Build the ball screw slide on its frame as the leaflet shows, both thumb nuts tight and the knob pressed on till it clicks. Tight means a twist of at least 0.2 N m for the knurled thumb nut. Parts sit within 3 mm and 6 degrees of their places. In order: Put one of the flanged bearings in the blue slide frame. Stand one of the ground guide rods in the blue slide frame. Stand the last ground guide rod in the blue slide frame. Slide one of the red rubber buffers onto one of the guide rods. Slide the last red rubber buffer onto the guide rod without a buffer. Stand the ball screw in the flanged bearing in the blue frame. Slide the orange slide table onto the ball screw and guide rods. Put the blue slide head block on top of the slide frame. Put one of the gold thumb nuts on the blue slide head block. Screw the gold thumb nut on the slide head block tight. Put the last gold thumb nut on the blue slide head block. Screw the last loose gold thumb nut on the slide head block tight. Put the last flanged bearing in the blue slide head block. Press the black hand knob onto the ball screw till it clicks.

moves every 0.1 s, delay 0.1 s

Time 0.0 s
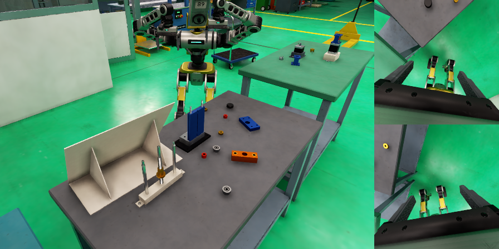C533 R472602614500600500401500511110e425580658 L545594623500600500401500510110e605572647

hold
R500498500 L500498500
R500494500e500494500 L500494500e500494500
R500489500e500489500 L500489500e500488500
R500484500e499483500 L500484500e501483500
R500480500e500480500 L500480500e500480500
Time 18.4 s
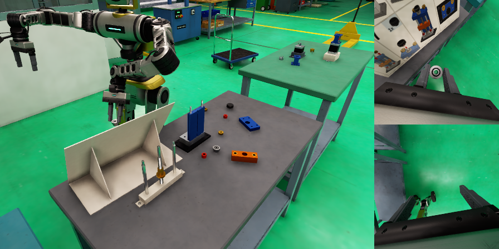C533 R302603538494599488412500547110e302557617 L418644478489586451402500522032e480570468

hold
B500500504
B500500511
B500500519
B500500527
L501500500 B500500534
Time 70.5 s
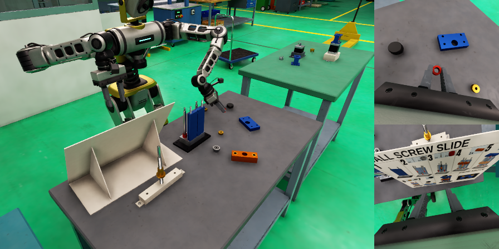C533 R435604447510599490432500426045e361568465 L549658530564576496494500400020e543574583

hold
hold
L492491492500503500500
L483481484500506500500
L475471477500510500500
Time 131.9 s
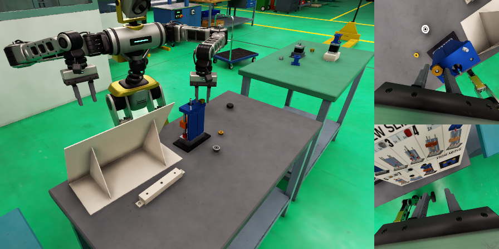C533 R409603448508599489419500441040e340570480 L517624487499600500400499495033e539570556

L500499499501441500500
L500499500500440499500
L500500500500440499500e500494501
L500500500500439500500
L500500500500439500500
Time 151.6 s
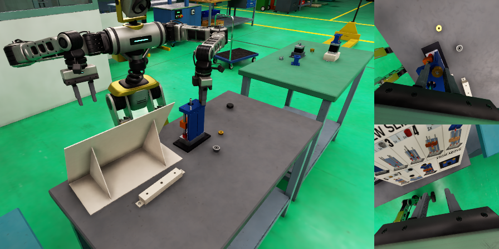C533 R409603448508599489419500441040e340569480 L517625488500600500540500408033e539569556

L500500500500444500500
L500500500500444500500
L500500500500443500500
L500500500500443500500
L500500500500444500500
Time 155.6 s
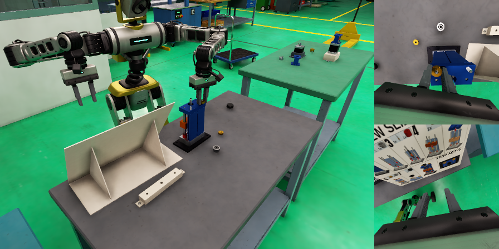C533 R408603448508599489419500441040e340569480 L517625487499600499416499446023e539570556

hold
hold
hold
L500499500
L500491500500498500500
L501482500500494500500
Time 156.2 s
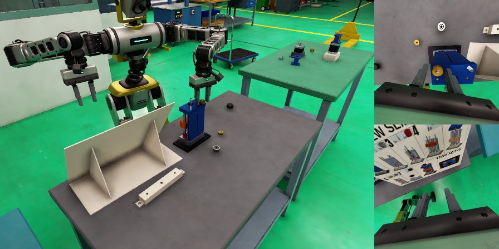C533 R409603448508599489419500441040e340569480 L517624487500600500415500447042e539569556

L505479500500484500500
L510482500500473500500
L515488501500465500500
L519494503500462500500
L520499503500461500500
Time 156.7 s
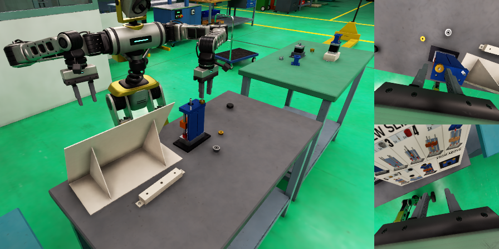C533 R409603448508599489419500441040e340569480 L522616488500600500446500416042e540565558

L520502503500461500500
L518504502500461500500
L517505502500461500500
L516506503500461500500
L515508504500461500500
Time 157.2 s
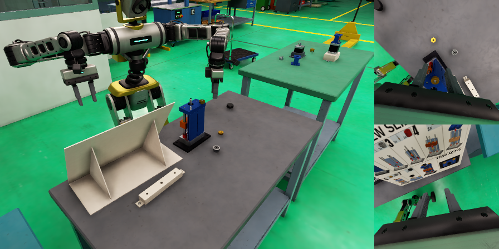C533 R409603448508599489419500441040e340569480 L532617489500600500515500401042e542566561

L513509504500461499500
L512510503500461499500e503501505
L512511503500461500500e502499503
L511511503500461500500e502502503
L509511503500461500500
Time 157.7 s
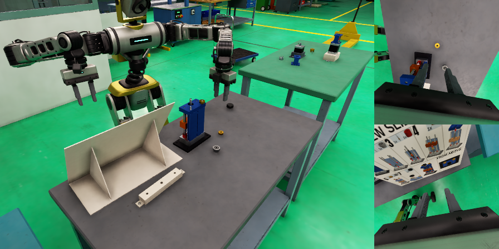C533 R408604448508599489419500441040e340570480 L539623491500600500577500436042e544567563

L508512503500461500500
L507514504500461500500
L506514504500461499500
L505515503500461499500
L504515502500461500500
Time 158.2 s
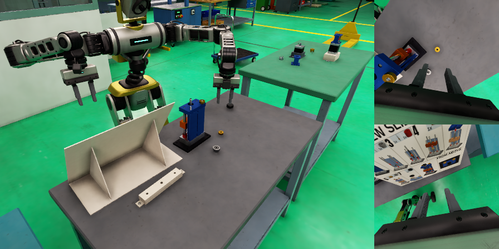C533 R409603448508599489419500441040e340570480 L543629493500600501600500503042e545571565

L504515503500461500500
L503515503500461500500
L502516503500461500500
L502516502500461500500
L501515502500461500500
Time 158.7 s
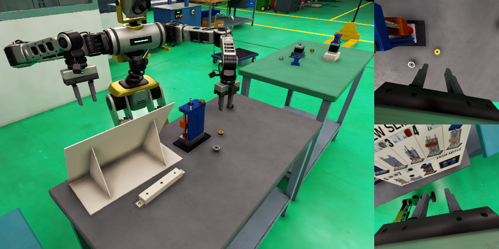C533 R409603448508599489419500441040e340570480 L544638494500600501573500568042e545574566

L500516503500461500500
L499517503500461500500
L498517503500461499500e500505499
L497518503500461500500e500504500
L496519503500461500500
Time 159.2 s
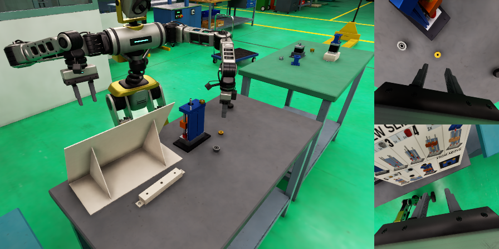C533 R409603448508599489419500441040e340569480 L544647496500600500509500600042e546578566

L497520503500461500500
L498521502500461500500
L498522501500462500500
L498522500500464500500
L498521500500473500500
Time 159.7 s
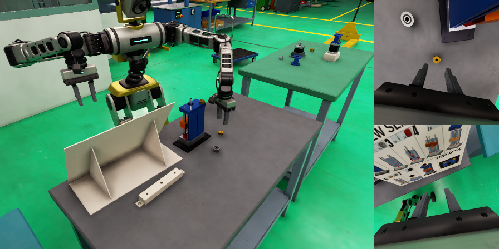C533 R409603448508599489419500441040e340569480 L542658497499600500442499581042e545583566

L499518501500484500500
L500510501500493500500
hold
L500500500
hold
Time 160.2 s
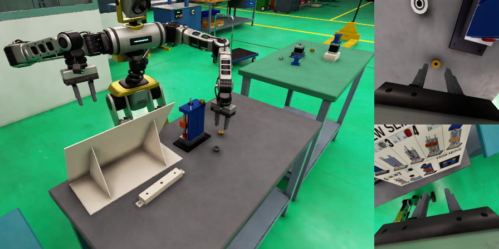C533 R409603448508599489419500441040e340569480 L542664497499600500426499567042e544585565

L500502500
L500512499
L501521498
L501523498
L500519500
L500511500499500499500
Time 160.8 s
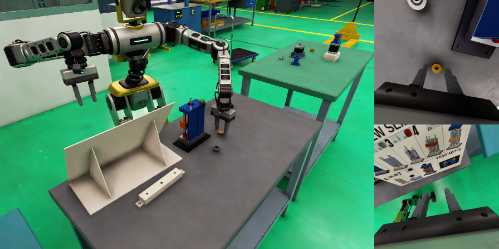C533 R409603448508599489419500441040e340569480 L542672496499600500426499567042e542590563

hold
hold
hold
L500500500500500500460
L500500500500500500460
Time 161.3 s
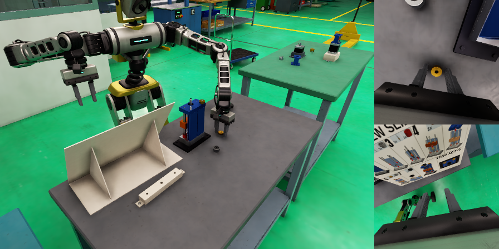C533 R409603448508599489419500441040e340569480 L542674496500600500426500567037e542591563

L500500500500500500476
hold
L500494500
L500484500
L501473499500501500500
L501466498500502501500
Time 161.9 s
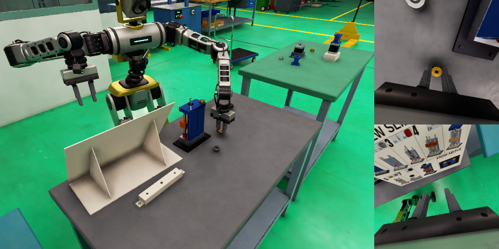C533 R409603448508599489419500441040e340569480 L542669496500600500426500567024e543588564

L501467497500502500500
L501474498501502500500
L500483498
hold
hold
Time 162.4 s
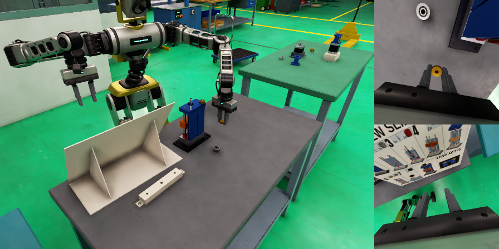C533 R409603448508599489419500441040e340569480 L543656495500600500428500570024e544582565

hold
hold
L500489497500501500500
L501476493500502500500
L499463486499503500500
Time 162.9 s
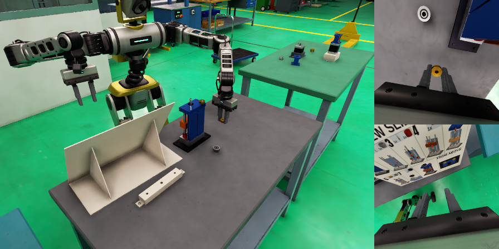C533 R409603448508599489419500441040e340569480 L543651494500600500429500571024e544580564

L496458481500504500500
L490456476500505500500
L483458474500505500500
L476462475500505500500
L471468477500505500500
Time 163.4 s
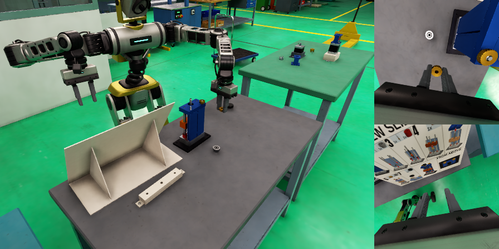C533 R409603448508599489419500441040e340569480 L536629482500600500436500577024e538571554

L466473479500505500500
L462477481500506500500
L458480484500506500500e479486482
L455484488500505500500
L457489494499504500500
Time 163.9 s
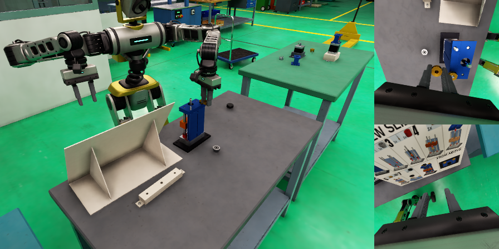C533 R409603448508599489419500441040e340569480 L515617472500600500444500583024e527564544

L462496500500503500500
L476506502
L488514502500501501500
L497512501
hold
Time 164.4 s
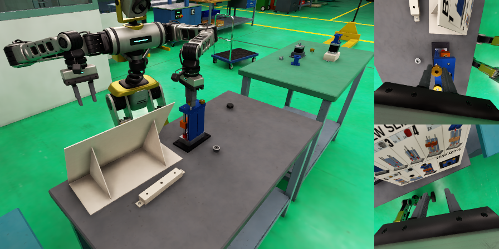C533 R409603448508599489419500441040e340569480 L504620473499600500446500584024e525565542

L500500500
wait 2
L500500500500500499500
L500501500
L499504500501500499500
L500508500
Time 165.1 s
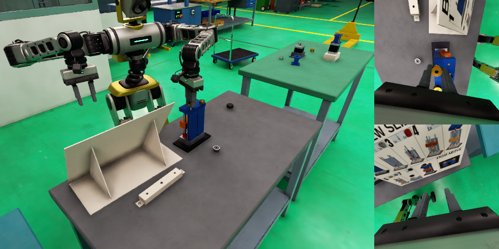C533 R409603448508599489419500441040e340569480 L504621473500600500446500584024e524565542

L500506500
hold
hold
L500502499500507500500
L500504499500516500500
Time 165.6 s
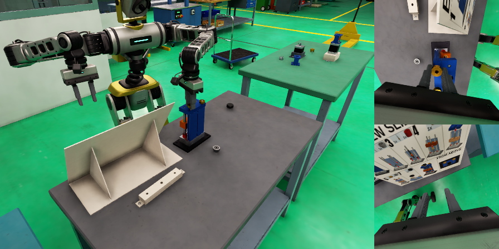C533 R409603448508599489419500441040e340569480 L504623473501600501450500586024e524566541

L500504500500526500500
L500502500499535500500
L499500499500545500500
L499500499500552500500
L499500499500556501500
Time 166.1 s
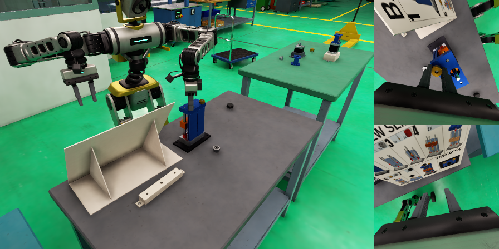C533 R409603448508599489419500441040e340569480 L504624473501600500517500599024e525567542

L499500499500556500500
L499500499500556500500
L499500499500557500500
L499500499500557500500
L499500500500557500500
